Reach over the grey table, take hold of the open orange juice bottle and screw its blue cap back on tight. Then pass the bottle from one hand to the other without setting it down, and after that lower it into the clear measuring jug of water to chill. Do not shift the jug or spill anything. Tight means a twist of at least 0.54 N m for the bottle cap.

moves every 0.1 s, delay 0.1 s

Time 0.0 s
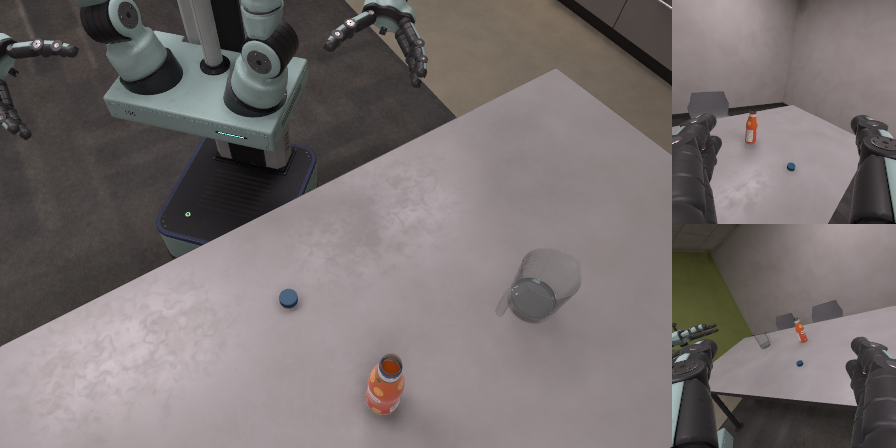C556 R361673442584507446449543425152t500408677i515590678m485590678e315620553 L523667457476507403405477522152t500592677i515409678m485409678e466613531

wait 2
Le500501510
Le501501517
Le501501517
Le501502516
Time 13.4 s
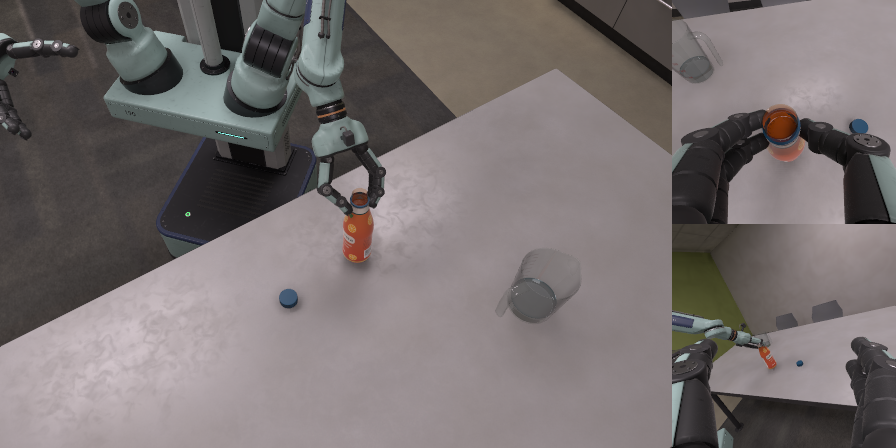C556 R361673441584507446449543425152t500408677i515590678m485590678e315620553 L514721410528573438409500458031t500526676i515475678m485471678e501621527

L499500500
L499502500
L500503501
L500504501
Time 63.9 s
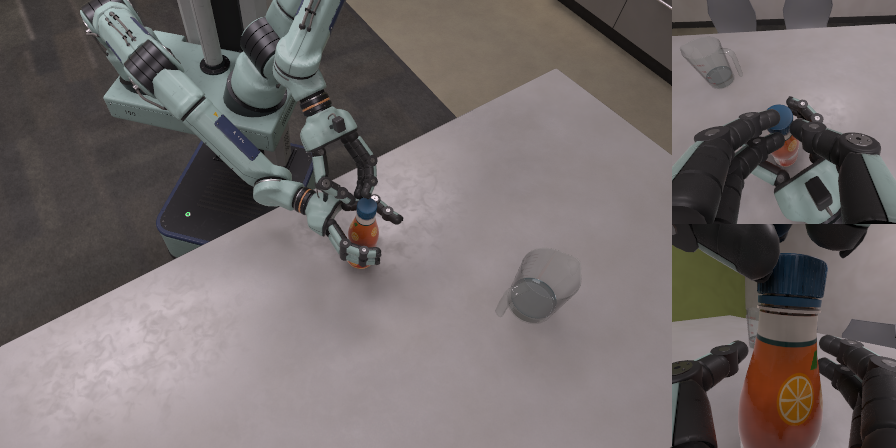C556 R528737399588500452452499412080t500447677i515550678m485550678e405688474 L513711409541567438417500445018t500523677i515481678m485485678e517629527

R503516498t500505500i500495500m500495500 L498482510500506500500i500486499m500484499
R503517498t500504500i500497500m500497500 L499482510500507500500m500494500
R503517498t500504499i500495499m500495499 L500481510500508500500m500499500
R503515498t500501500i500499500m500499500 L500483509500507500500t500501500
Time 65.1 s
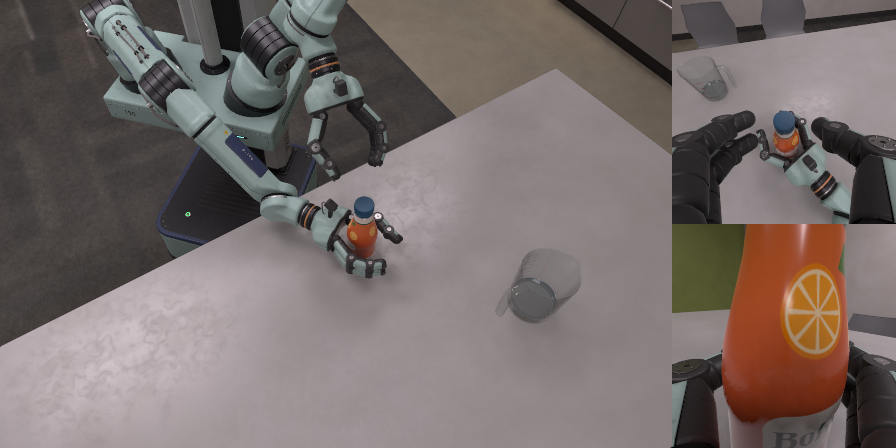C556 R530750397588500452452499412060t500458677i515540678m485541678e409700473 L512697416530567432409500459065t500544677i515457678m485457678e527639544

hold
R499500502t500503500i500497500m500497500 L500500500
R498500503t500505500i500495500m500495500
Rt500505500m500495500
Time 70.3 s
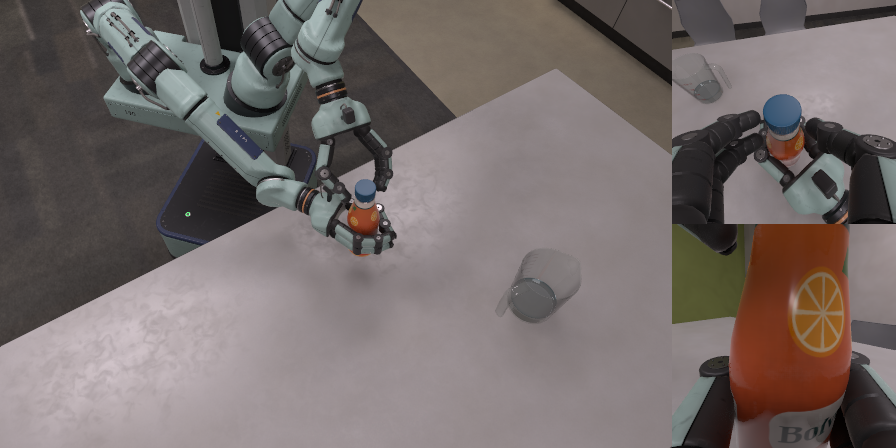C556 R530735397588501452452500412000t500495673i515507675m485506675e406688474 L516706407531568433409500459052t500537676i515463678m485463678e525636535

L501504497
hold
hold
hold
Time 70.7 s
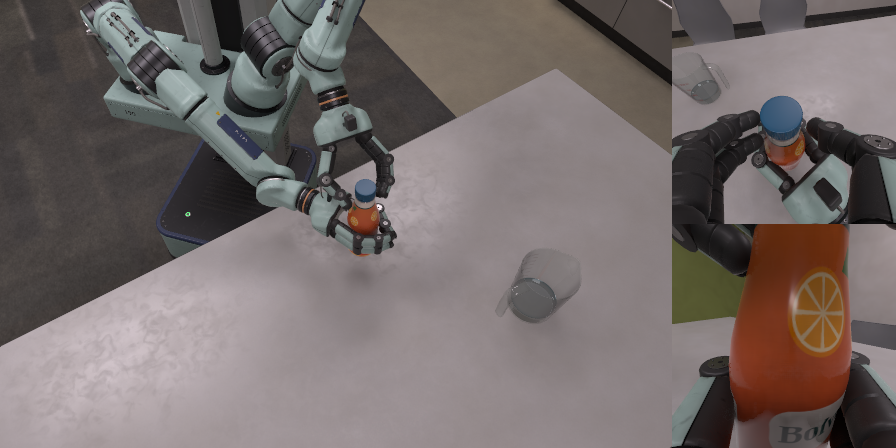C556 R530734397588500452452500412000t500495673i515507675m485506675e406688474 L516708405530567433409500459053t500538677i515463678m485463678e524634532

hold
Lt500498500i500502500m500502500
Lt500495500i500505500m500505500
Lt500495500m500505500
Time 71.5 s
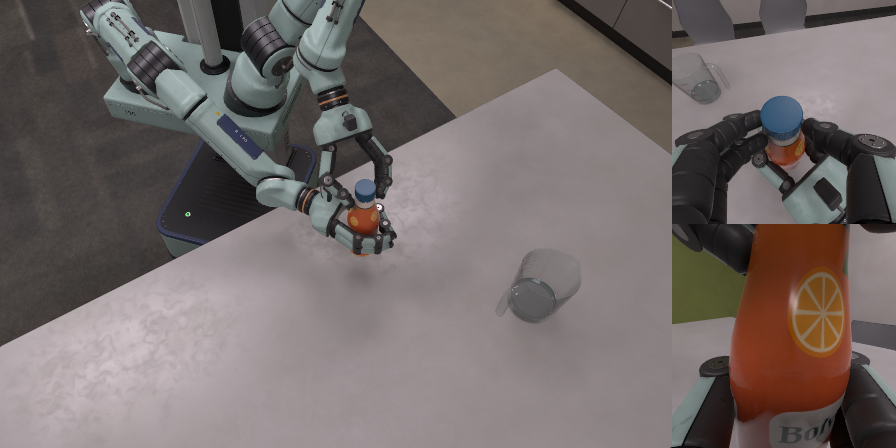C556 R530734397588500452452500412000t500495673i515507675m485506675e406688474 L516708405530567433409500459039t500531677i515470678m485470678e524634532

Lt500495500i500505500m500500499
Lt500500499i500505500
Lt500496499i500502500m500504499
Lt500488496i500508497m500511498
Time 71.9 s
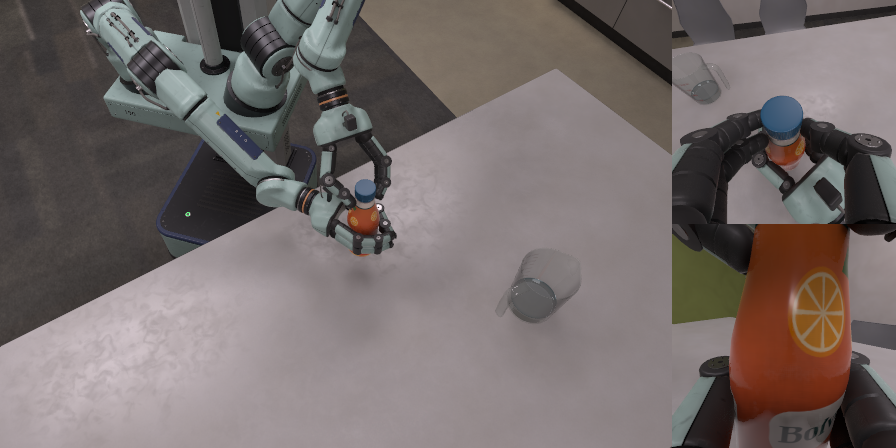C556 R530734397588500452452500412000t500495673i515507675m485506675e406688474 L516708405530567433409500459035t500529677i515473678m485470678e524634532

Ri500492497 Lt500479493i500514495m500517496
Lt500477491i500517494m500518495
hold
Lm500518495
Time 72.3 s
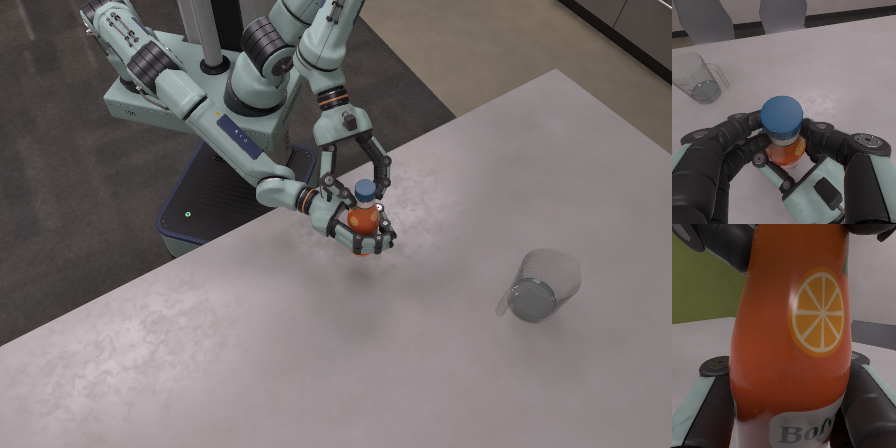C556 R530734397588500452452500412000t500495673i515507675m485506675e406688474 L516708405530567433409500459031t500527676i515474678m485472678e524634532

hold
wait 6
R500499501500500500500t500507497i500496498m500494498
Rt500499500i500499500m500499500
Ri500501500m500501500
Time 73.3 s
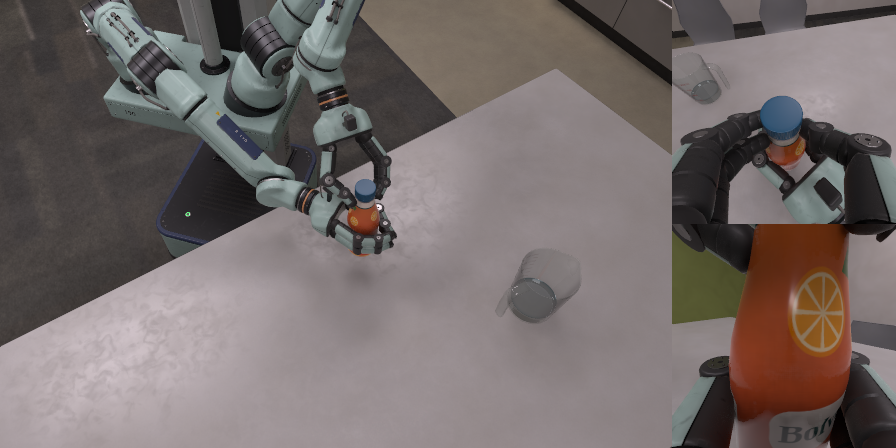C556 R530734397588500452452500412000t500494673i515507675m485506675e406689474 L516708405531567433409500459031t500527676i515474678m485472678e524634532

Ri500501500
Rt500501499i500501500m500501500
Rt500500499i500501500m500501500
Rt500496500i500505500m500505500
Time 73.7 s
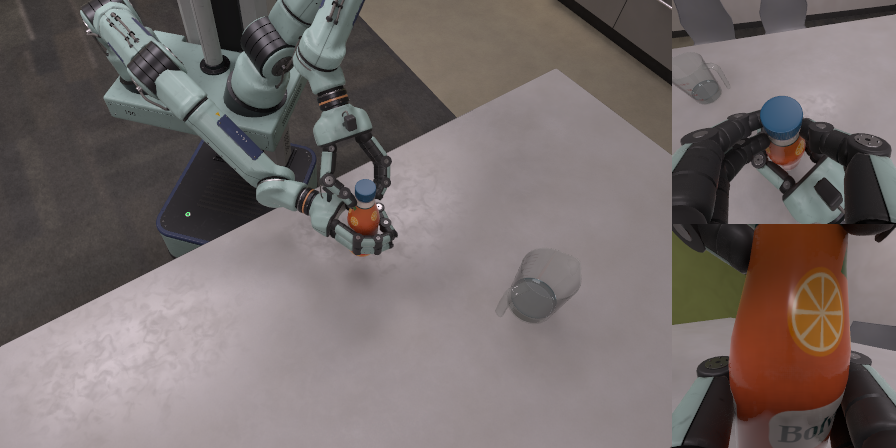C556 R530734397588500452452500412000t500492674i515509675m485508676e406689474 L516708406531567433409500459031t500527676i515474678m485472678e524634532

Rt500487501i500513502m500512501
R500500500t500480502i500520502m500518501
Rt500481502i500520502m500522501
Rt500486501i500515501m500518501
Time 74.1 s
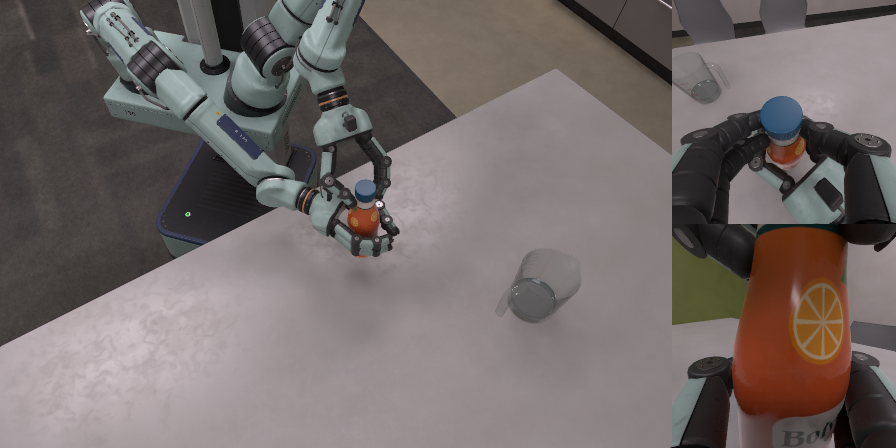C556 R530734397588500452452500412016t500481675i515520676m485518677e406688474 L516708405531568433409500459031t500527676i515474678m485472678e524634532

Rt500489501i500511501
Rt500490501i500510501m500508501
Rt500489501i500511501m500508501
Rt500489500i500512500m500510500
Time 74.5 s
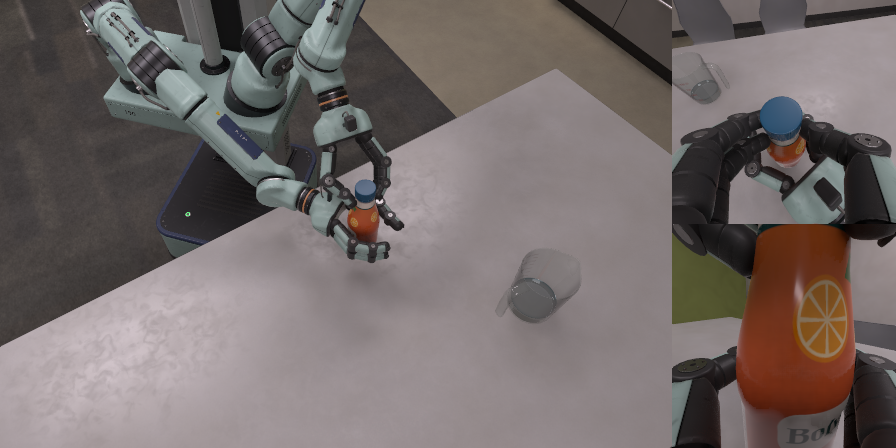C556 R530734397588500452452500412053t500463677i515538678m485537678e406688474 L516708405530567433409500459031t500527676i515474678m485472678e524634532

Rt500488500i500512500m500511500
Rt500488500i500512500m500512500
Rt500489500i500511500m500511500
Ri500506500
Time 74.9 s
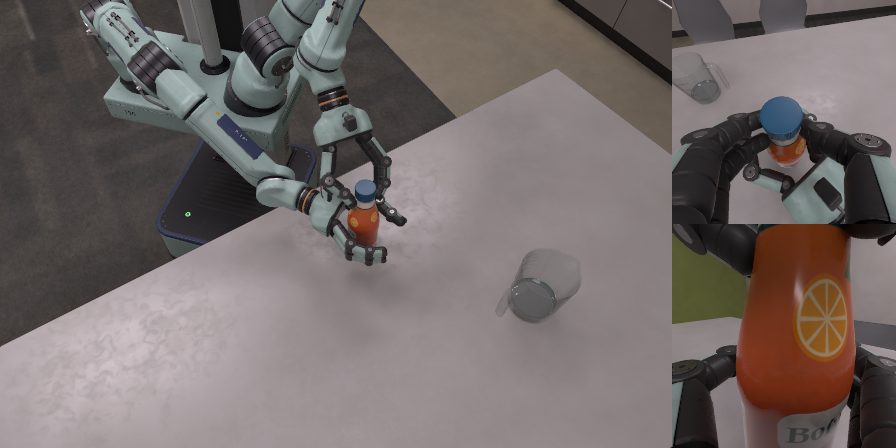C556 R530734397588500452452500412076t500450677i515550678m485548678e406688474 L516708405530567433409500459031t500527676i515474678m485472678e524634532

Ri500502500
hold
hold
L499492500
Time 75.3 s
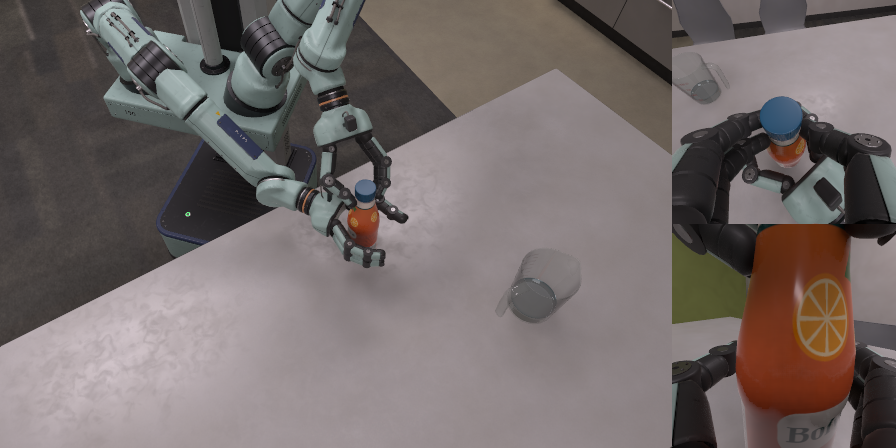C556 R530734397588500452452500412089t500443677i515556678m485555678e406688474 L516708405530567433409500459031t500527676i515474678m485472678e524634532

L499481500
L500469500
L500459501
L499453501
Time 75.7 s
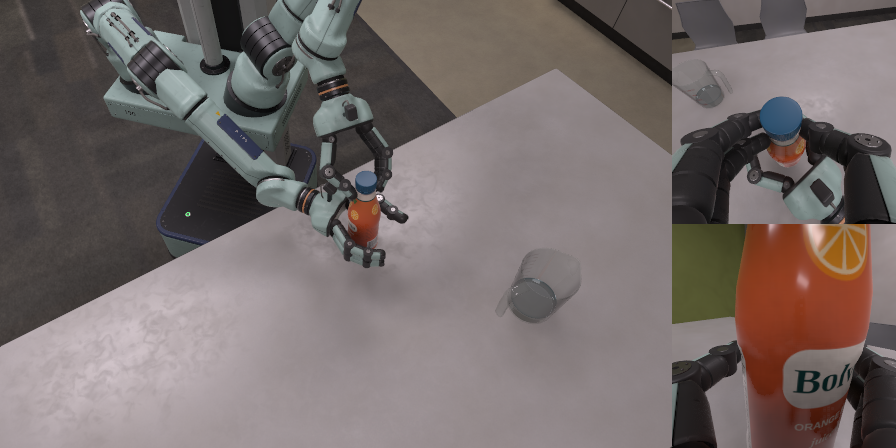C556 R530734397588500452452500412089t500443677i515556678m485555678e406688474 L516699405530567433409500459031t500527676i515474678m485473678e524635534

L499450500500498500500e499499503
L505452498500497500500
L516457494500496500500t500479493i500517494m500518494
R497498502501500501500 L529470491500495500500
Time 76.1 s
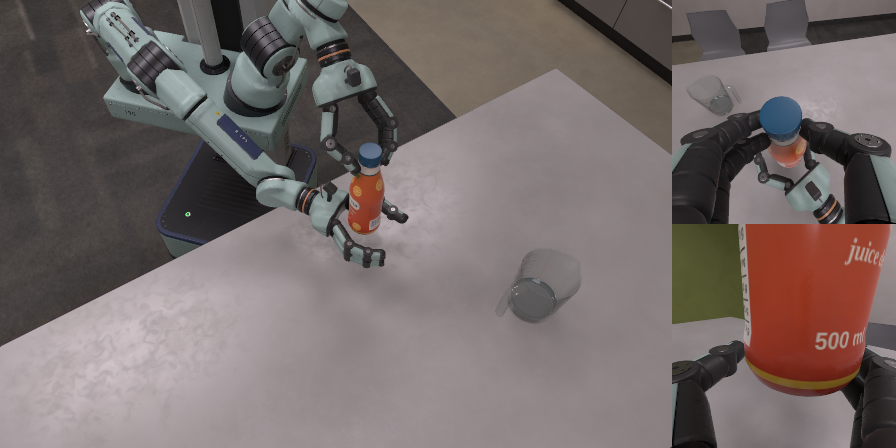C556 R530734397588500452452500412090t500443677i515556678m485555678e406688474 L518679405532568434410500457031t500527676i515474678m485473678e524635536

R493496504502500503500 L539486487500495500500
R489493505503500506500 L545497486500494500500e498497488
R486491508504500508500 L547500485500495500500e499498486
R483490509505500509500 L546501485500495500500e498498484
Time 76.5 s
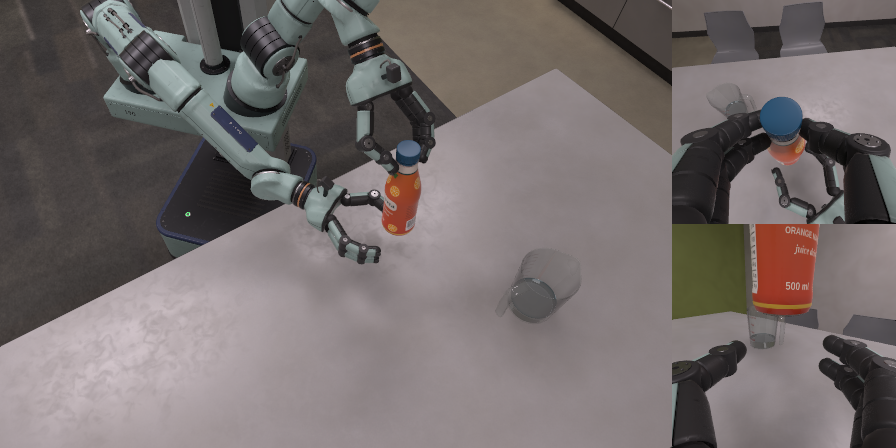C556 R527733399588507452452500412090t500443677i515556678m485555678e404683475 L535675399536569437414500450030t500527676i515474678m485474677e521632532

R482489510505500510500 L546502486500495500500
R482489510505500510500 L545502486500495500500
R483490510505500510500 L543501487499495499500e496498480
R484491509505500509500 L539500487499496499500e499500480
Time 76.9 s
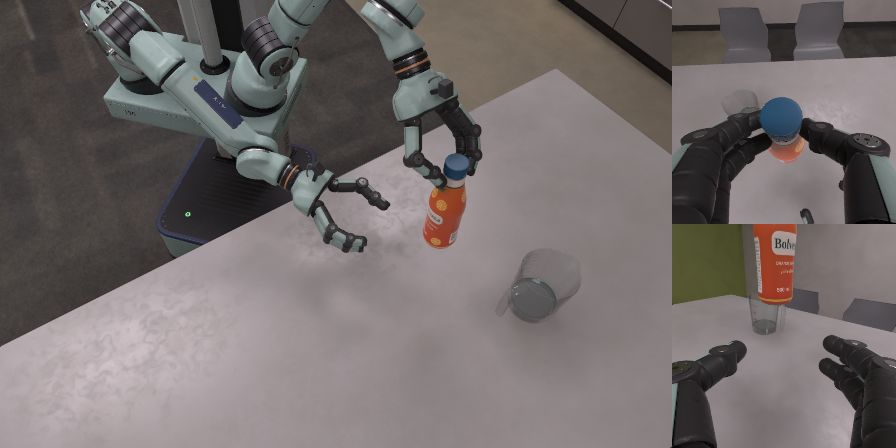C556 R519729403585522453452500412090t500443677i515556678m485555678e398668478 L555676393540570441417500444030t500527676i515474678m485474677e519631524

R486492508504500508500 L535500489499496500500e501502481
R488492507504500507500 L531500490500496500500e503504482
R488492506504500507500 L530501490500497499500
R487493506504499507500 L530500490499497499500
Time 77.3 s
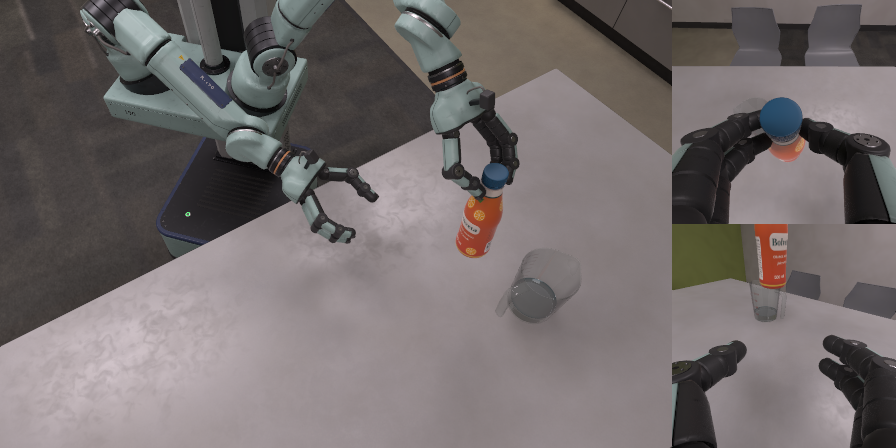C556 R513726406582534455452500412090t500443677i515556678m485555678e393659481 L570677388543571444421500439030t500527676i515474678m485474677e520632515

R488493507504499507500 L531500490499497500500e522521484
R487492507504500507500 L533500489500496500500e530529482
R487492508504500508500 L540502487500495500500e527531476
R487492507504500508500 L544502486500495499500
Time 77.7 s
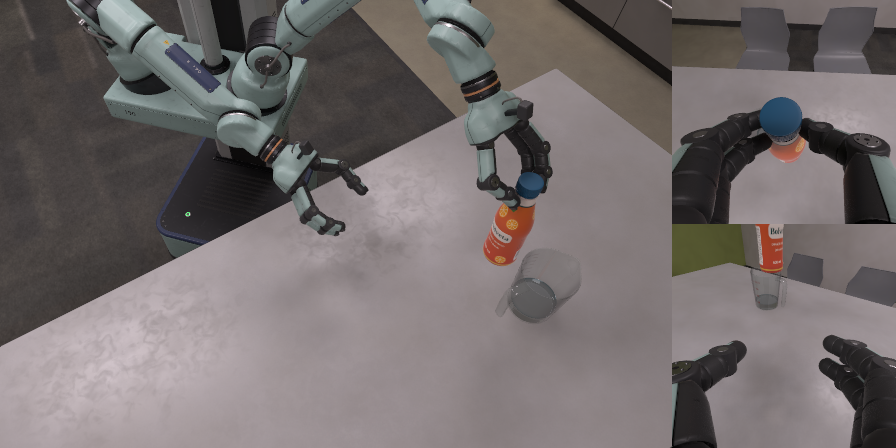C556 R508723409578545457452500412090t500443677i515556678m485555678e387653482 L585678384545571446424499435030t500527677i515474678m485474677e529641507

R489494506503500506500 L544501485500495499500
R493495504502499504500 L541500486500496499500
R496498502 L533500489499497499500
R498499500501500501500 L523499492
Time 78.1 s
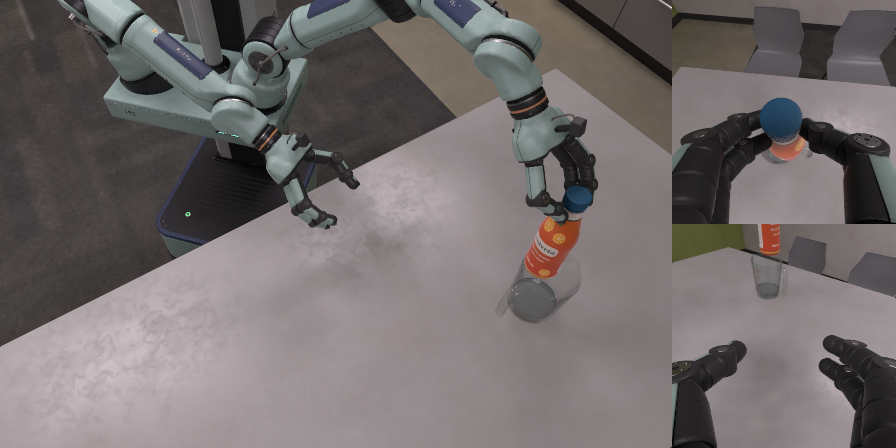C556 R504722411575553459452499412090t500443677i515556678m485555678e382650483 L603679378548572450428500430030t500527677i515474678m485475677e535653492

R500499501 L514498496
L508497498
L503497499
hold
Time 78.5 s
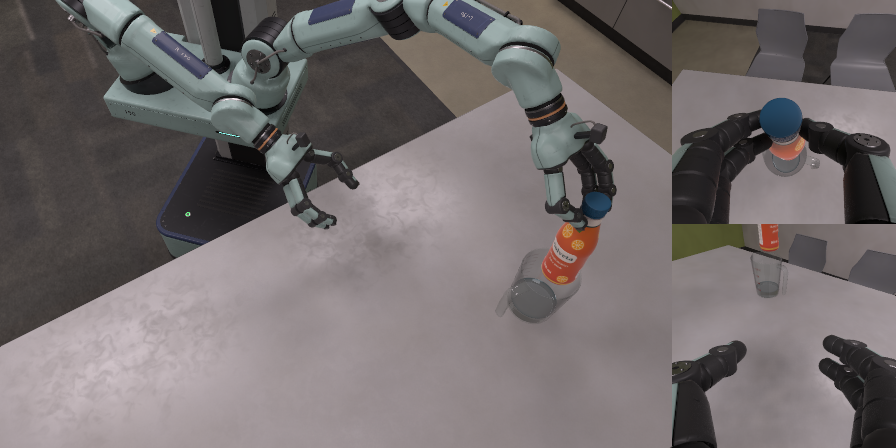C556 R504721411574553459452500412090t500443677i515556678m485555678e382650483 L609680376549571450429499430030t500527677i515474678m485475677e536658485

hold
hold
hold
L499496500
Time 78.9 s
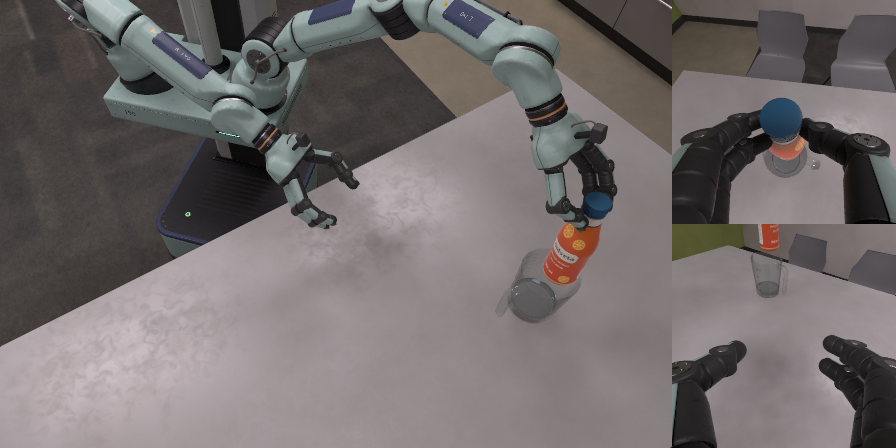C556 R504721411574553459452500412090t500443677i515556678m485555678e382650483 L609680376549571450429500430030t500527677i515474678m485475677e536658485

hold
hold
hold
L501505502501500500500
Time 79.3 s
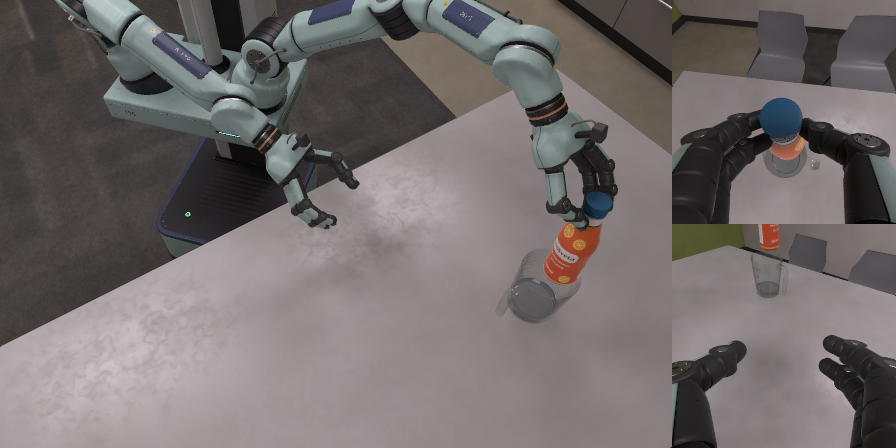C556 R504721411574553459452500412090t500443677i515556678m485555678e382650483 L609679375549571450429500430030t500527677i515474678m485475677e535658485

L503512502503500501500
L504521501504500501500
L502525500504500501500
L500528501503500500500
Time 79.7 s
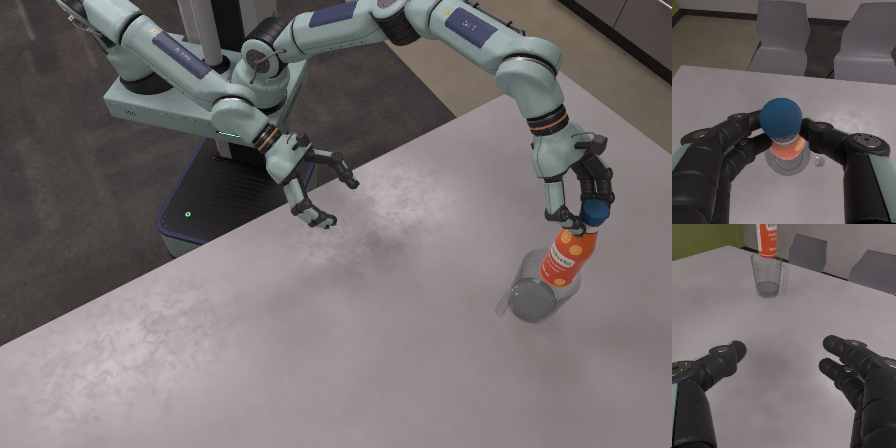C556 R504721411574553459452500412090t500443677i515556678m485555678e382650483 L611687376548574453429502430030t500527677i515474678m485475677e536660484

L499529501502500500500
L499531501
L499531501
L499529501
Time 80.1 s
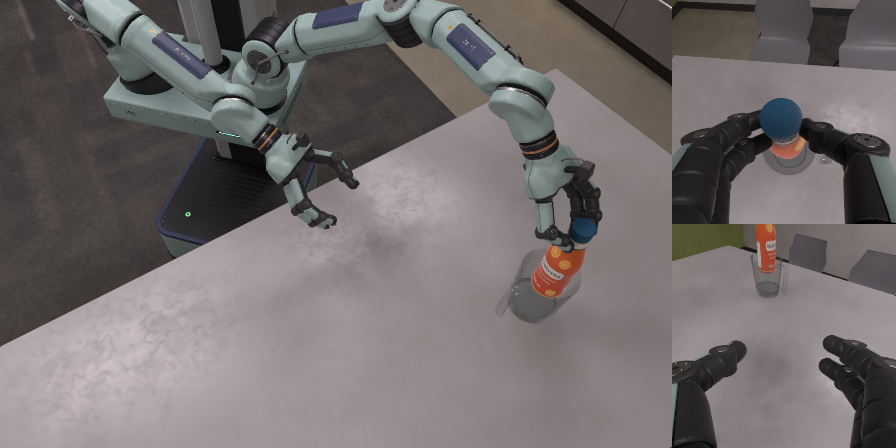C556 R504721411574553459452500412090t500443677i515556678m485555678e382650483 L611700376548575455429503430030t500527677i515474678m485475677e540663486

L499526501
L499522500i500518493m500514495
L499517501
L498513501
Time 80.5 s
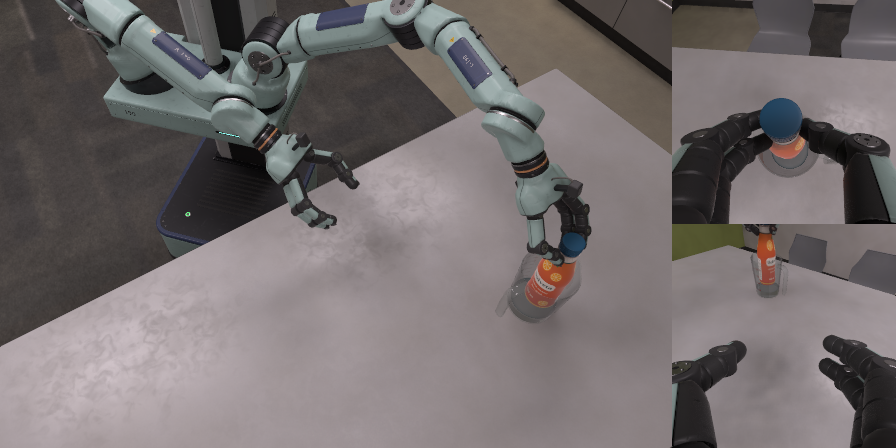C556 R504721411574553459452500412090t500443677i515556678m485555678e382650483 L611712376548575455429503430030t500527677i515474678m485475677e543666489

L499511501
L499510501
L500509501
L499506500
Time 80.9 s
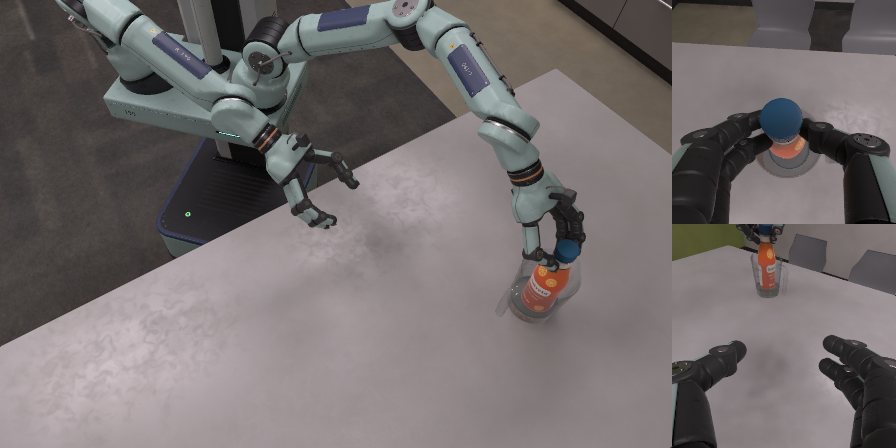C556 R504721411574553459452500412090t500443677i515556678m485555678e382650483 L611718376548575455429503430030t500527677i515474678m485475677e544668490

L499503500
L499500500
hold
hold
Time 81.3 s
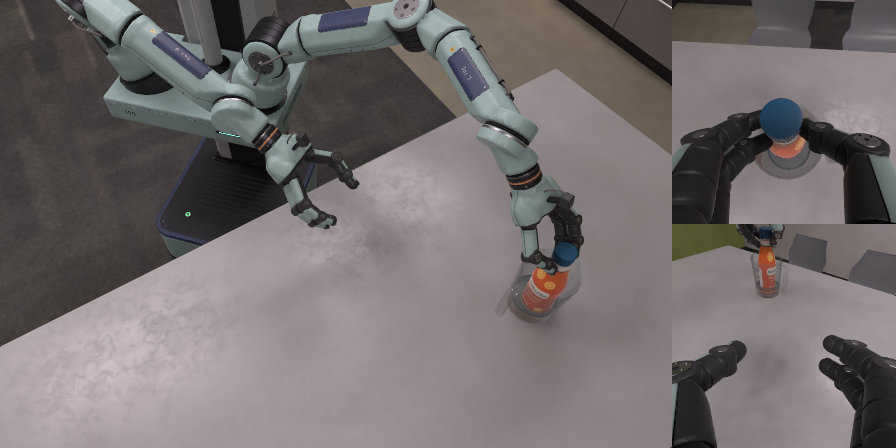C556 R504721411574553459452500412090t500443677i515556678m485555678e382650483 L611720376548575455429503430030t500527677i515474678m485475677e545669490

L499498501
L499500501
L499502501
L499504500
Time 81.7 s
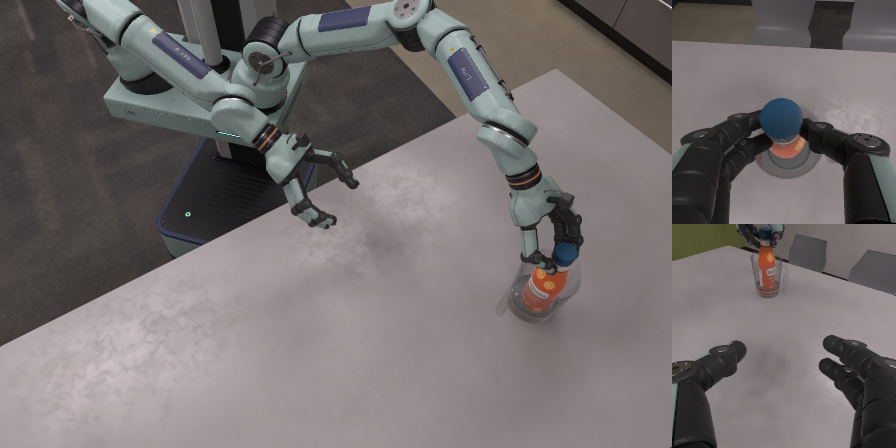C556 R504721411574553459452500412090t500443677i515556678m485555678e382650483 L611720376548575455429503430030t500527677i515474678m485475677e545669490

L500504500
L500503500
L499503501
L499498501
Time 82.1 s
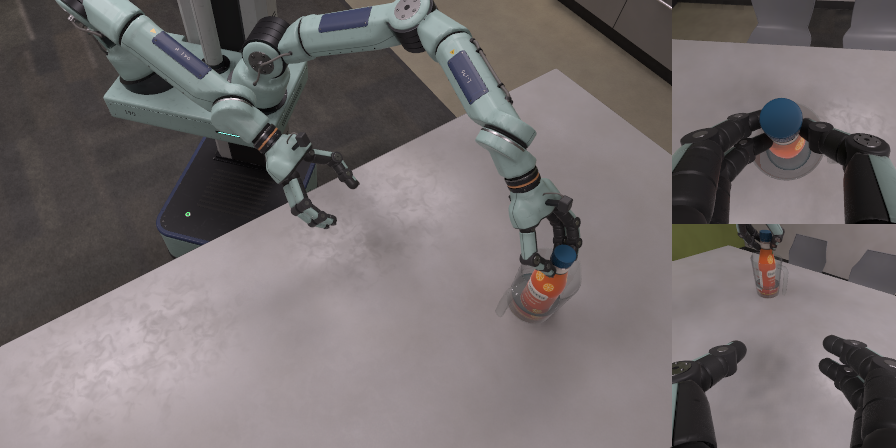C556 R504721411574553459452500412090t500443677i515556678m485555678e382650483 L611722376548575455429503430029t500527677i515474678m485475677e545670490

hold
hold
hold
hold
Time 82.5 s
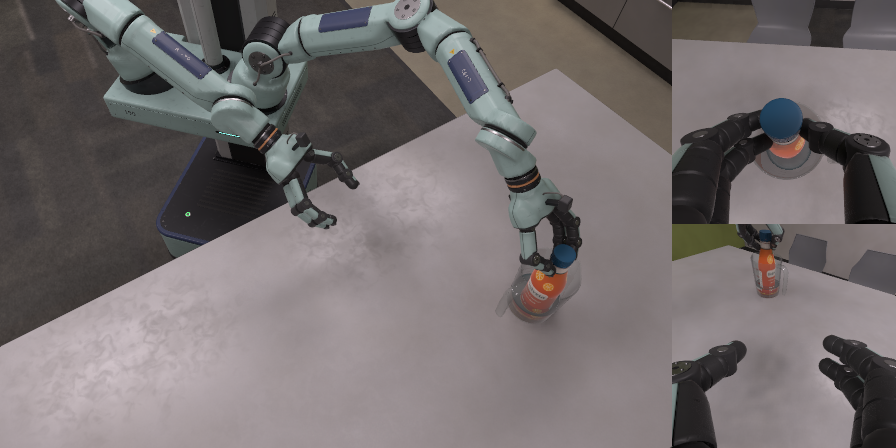C556 R504721411574553459452500412090t500443677i515556678m485555678e382650483 L611722376548575455429503430029t500527677i515474678m485475677e545670490

hold
L500499500t500482494i500515495m500511497
Lt500492498i500506498m500505499
Lt500501500i500499500m500499500
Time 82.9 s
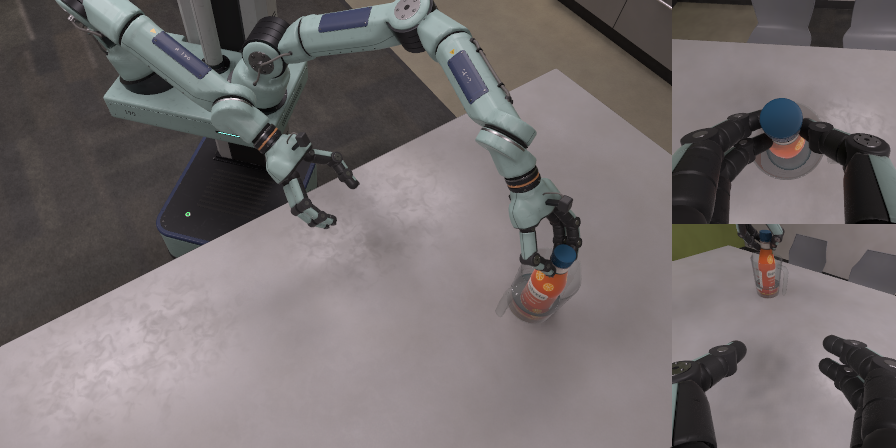C556 R504721411574553459452500412090t500443677i515556678m485555678e382650483 L611722376548575455429503430030t500527677i515474678m485475677e545670490

hold
Lm500499500
L499500500t500500499i500499500
Lt500502500i500498500m500498500
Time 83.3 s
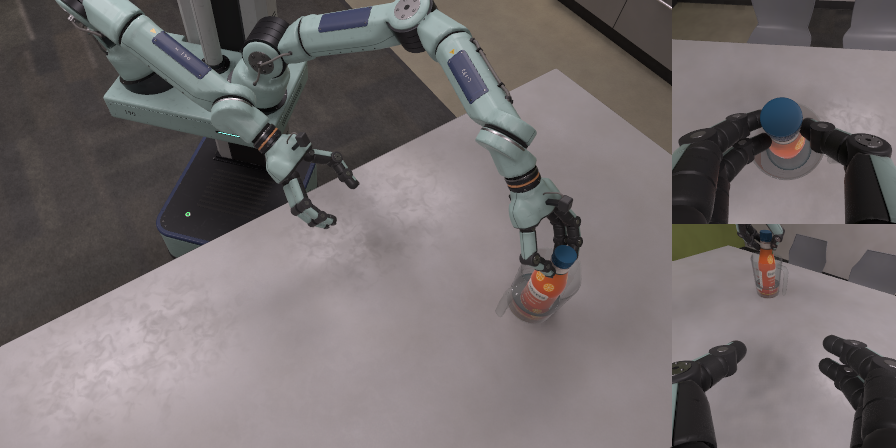C556 R504721411574553459452500412090t500443677i515556678m485555678e382650483 L611721376548575455429503430034t500529677i515472678m485474677e545670490

Lt500507500i500494500m500493500
Lt500510500i500489500m500489501
Lt500511500i500485500m500487501
Lt500510500i500485499m500488501
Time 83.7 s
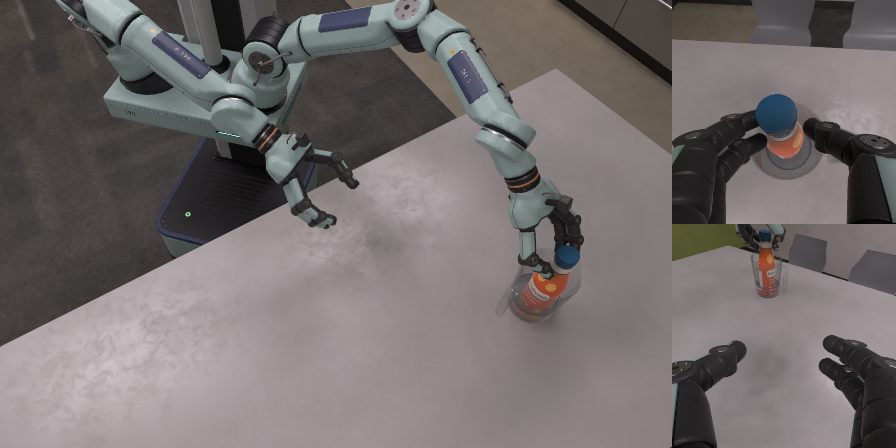C556 R504721411574553459452500412090t500443677i515556678m485555678e382650483 L611722376548575455429503430049t500536677i515465678m485466677e545670490

Li500493500m500493500
Li500499500
hold
L500499501i500502500
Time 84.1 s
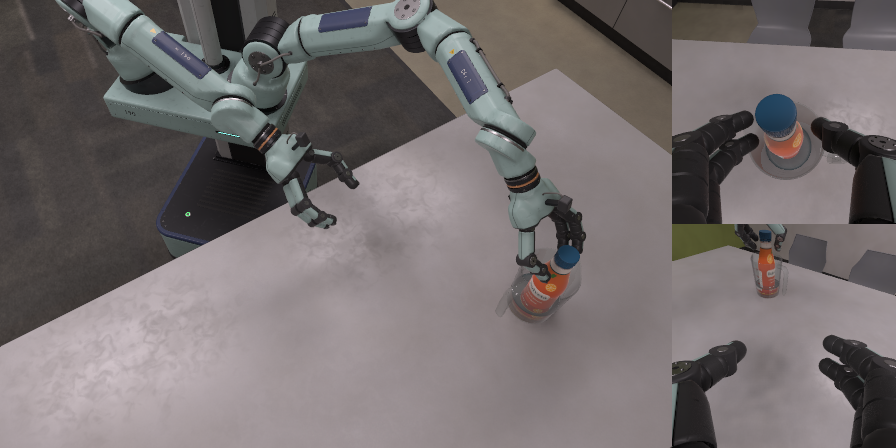C556 R504721411574553459452500412090t500443677i515556678m485555678e382650483 L611722376548575455429503430065t500544677i515455678m485457678e545670490

L497494504
L492488507i500501500
L487480512
L483474515
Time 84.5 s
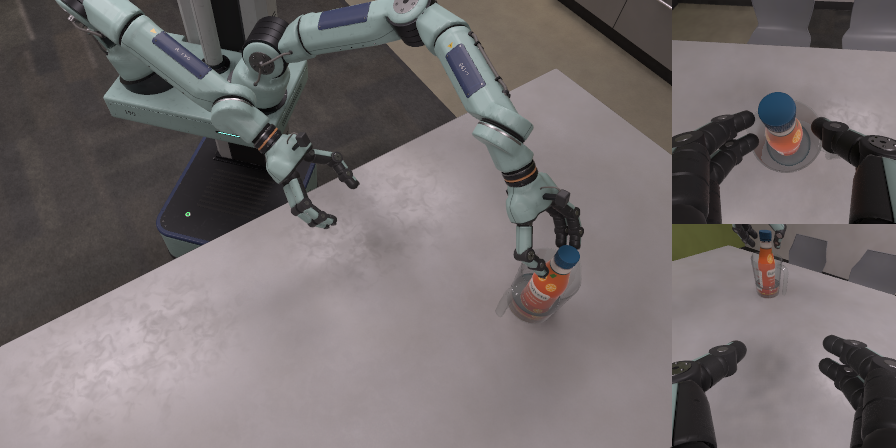C556 R504721411574553459452500412090t500443677i515556678m485555678e382650483 L608718378548575455429503430065t500544677i515456678m485457678e545667492

L482471517
L481471517
L482471517
L482472517
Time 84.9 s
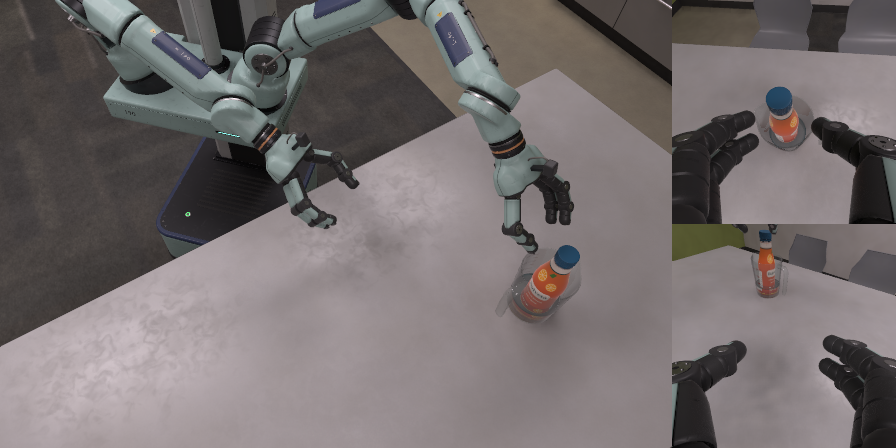C556 R504721411574553460452500412090t500443677i515556678m485555678e382651483 L600705386548575455429503430065t500544677i515457678m485457678e540654502

L485476514
L489483510
L495491505
hold
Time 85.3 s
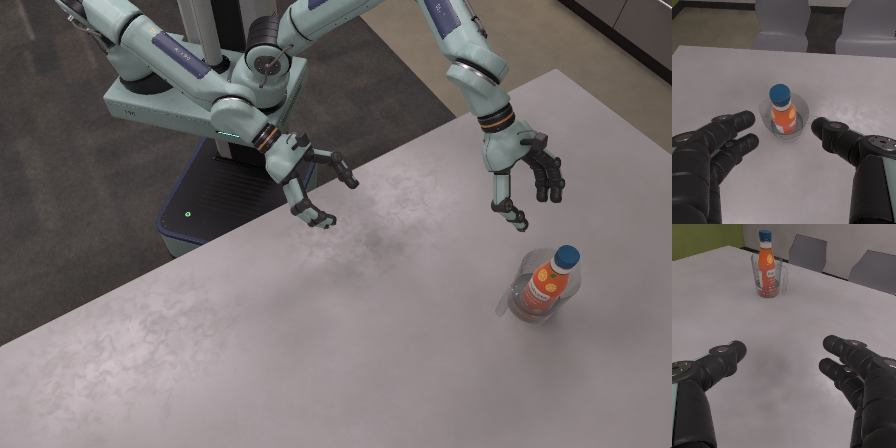C556 R504721411574553459452500412090t500443677i515556678m485555678e382651483 L595697390548575455429503430065t500544677i515457678m485457678e536648507

hold
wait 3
L500500501
L500501501
hold
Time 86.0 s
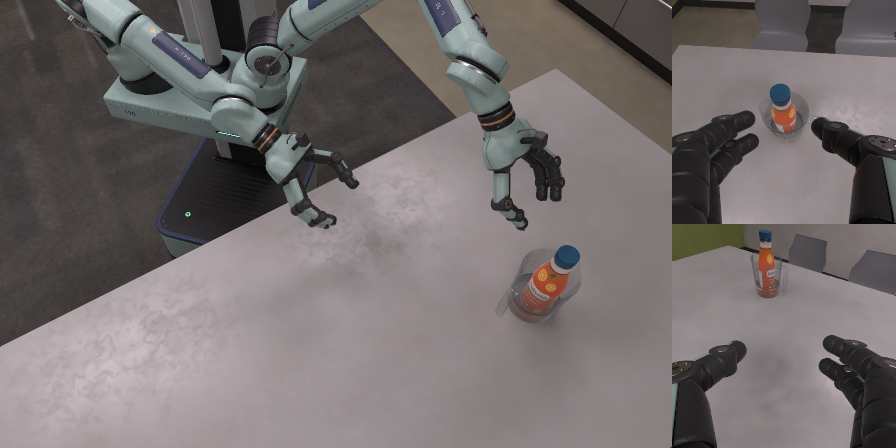C556 R504721411574553459452500412090t500443677i515556678m485555678e382650483 L595697391548575455429503430065t500544677i515457678m485457678e536648507

L500500500
hold
hold
hold
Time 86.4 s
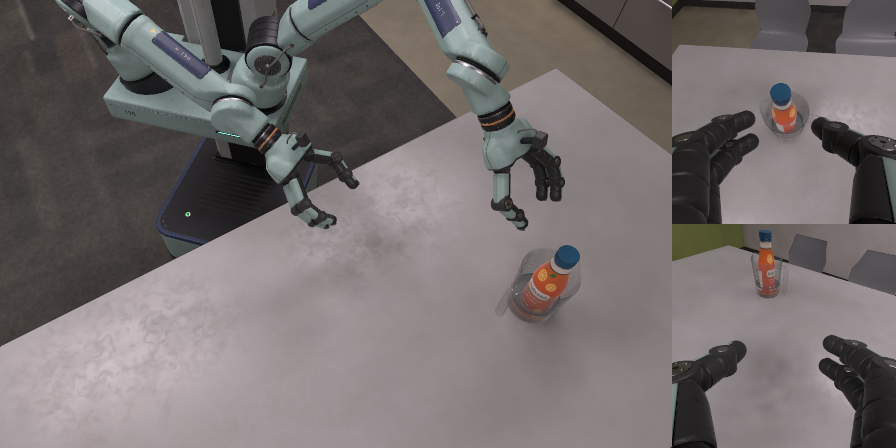C556 R504721411574553459452500412090t500443677i515556678m485555678e382650483 L595697391548575455429503430065t500544677i515457678m485457678e536648507

hold
hold
hold
hold
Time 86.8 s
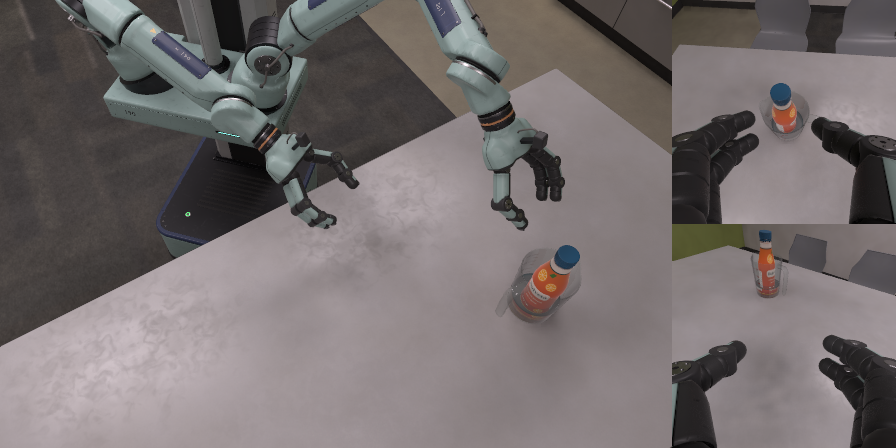C556 R504721411574553459452500412090t500443677i515556678m485555678e382650483 L595697391548575455429503430065t500544677i515457678m485457678e536648507

done
